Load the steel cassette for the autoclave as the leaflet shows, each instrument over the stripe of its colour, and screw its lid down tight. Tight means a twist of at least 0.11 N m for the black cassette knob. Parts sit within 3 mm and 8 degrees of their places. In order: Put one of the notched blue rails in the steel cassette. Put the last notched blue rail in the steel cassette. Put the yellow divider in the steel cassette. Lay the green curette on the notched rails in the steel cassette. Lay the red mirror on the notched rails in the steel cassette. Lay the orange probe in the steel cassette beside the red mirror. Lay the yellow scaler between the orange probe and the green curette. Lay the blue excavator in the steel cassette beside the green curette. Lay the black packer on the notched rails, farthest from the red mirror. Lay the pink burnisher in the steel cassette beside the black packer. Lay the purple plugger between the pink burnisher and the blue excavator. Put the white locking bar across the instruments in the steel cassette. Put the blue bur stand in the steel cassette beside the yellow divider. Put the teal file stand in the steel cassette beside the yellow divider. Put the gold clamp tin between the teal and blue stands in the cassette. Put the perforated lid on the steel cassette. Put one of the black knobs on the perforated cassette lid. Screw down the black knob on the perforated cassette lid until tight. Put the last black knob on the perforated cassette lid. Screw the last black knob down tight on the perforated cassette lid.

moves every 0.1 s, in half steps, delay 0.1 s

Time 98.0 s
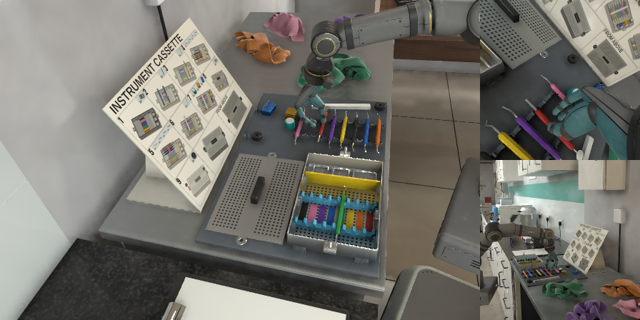C542 R534651452542589485415545526014t513526604i518553606m503553605e614588438

R506510498
R504510499
R504510499e506504508
R504510499
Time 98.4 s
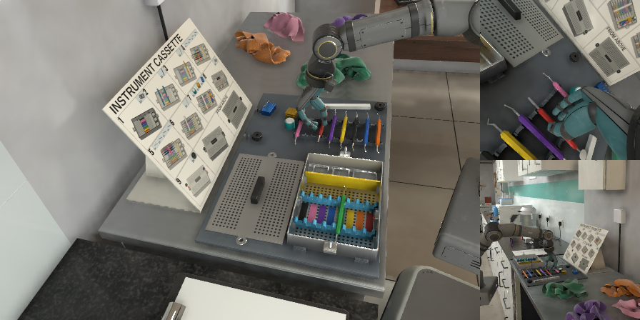C542 R535653451542589485415545526014t513526604i518553606m503553605e614588438

R506510500
R506508500
hold
hold
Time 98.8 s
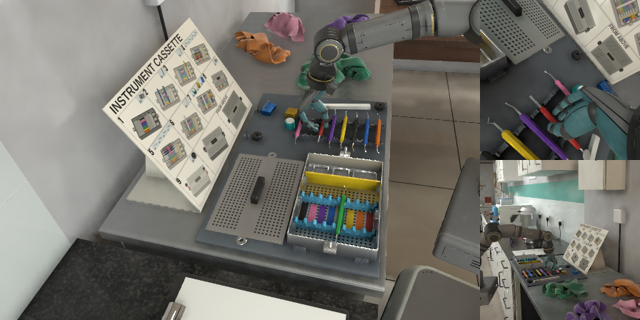C542 R536655451542589485415545526014t513526604i518553606m503553605e615588439

R500500500
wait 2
Rt500505500i500493499m500495500
hold
Rt500505500i500494500m500495500
